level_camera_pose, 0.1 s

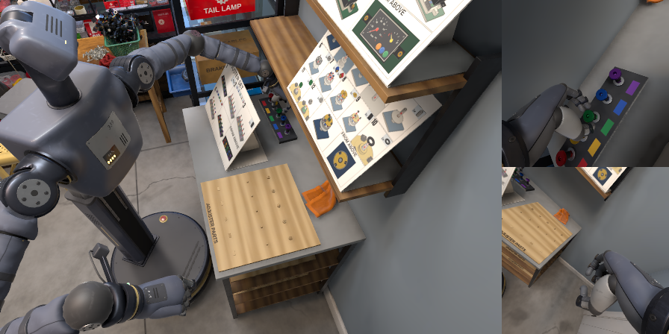R -177 730 164, 0 100 1, 93 0 38, 11, tips 17 28 107, 17 66 108, 6 43 74, -10 40 66, -21 39 60. L 127 1011 1063, -14 99 2, -98 -14 12, 29, tips 14 -25 125, 23 -69 126, 6 -69 126, -10 -42 61, -22 -40 55. Base. Camera 1082, -1 81 58, 100 1 0
R456683291500600501593500538011t500500500i500500500m500500500r500500500l500500500 L532753516486599502402486512029t500500500i500500500m500500500r500500500l500500500 B500500500

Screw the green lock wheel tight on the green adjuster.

R456683291500600501593500538012m500500499l500500499 L532754516486599498402486487030i500499500m501500500r500500502l501502503
